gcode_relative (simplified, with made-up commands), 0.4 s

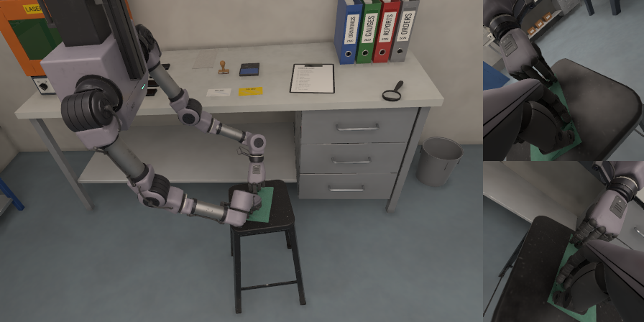R 403 -39 666, -1 -4 -100, 21 98 -4, 11, tips 15 33 125, 22 60 125, 5 60 125, -11 40 66, -27 38 59. L 423 103 666, 0 5 -100, 7 100 5, 13, tips 15 -33 124, 22 -61 125, 5 -61 125, -11 -40 66, -27 -38 59. Base. Camera 521 -919 1773, -10 74 -67, 99 5 -9

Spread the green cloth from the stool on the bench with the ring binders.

T1 G91 G1 X1.0 Y5.6 Z0.1 A-0.7 B0.3 C-0.4 S0.0
T1 M100 (thumb) 0.0 5.5 0.1
T1 M100 (index) -0.5 -4.2 0.8
T1 M100 (middle) 0.0 -5.9 0.2
T2 G91 G1 X-1.3 Y-5.8 Z1.2 A0.3 B0.0 C-0.2 S0.5
T2 M100 (thumb) 0.1 -5.7 0.1
T2 M100 (index) -0.5 4.0 -0.2
T2 M100 (middle) 0.0 6.4 0.2
